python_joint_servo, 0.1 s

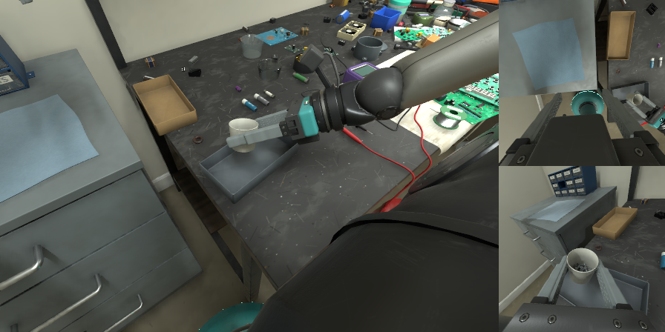R joints 11 115 -52 138 59 18 -145, 325 -212 87, 63 63 -45, 56 -77 -30, 49. L joints 117 6 -82 48 -76 115 -132, 462 21 303, 0 0 -100, 0 -100 0, 80. Torso joints 34. Camera 71 -45 377, 50 -37 -78, -59 -80 0
right.servo_j([0.197, 2.013, -0.901, 2.409, 1.027, 0.314, -2.523])
right.gripper.move(0.049)
left.servo_j([2.035, 0.097, -1.426, 0.839, -1.329, 2.011, -2.312])
left.gripper.move(0.080)
torso.move(0.034)

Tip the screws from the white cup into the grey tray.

right.servo_j([0.197, 2.013, -0.900, 2.408, 1.027, 0.314, -2.524])
right.gripper.move(0.043)
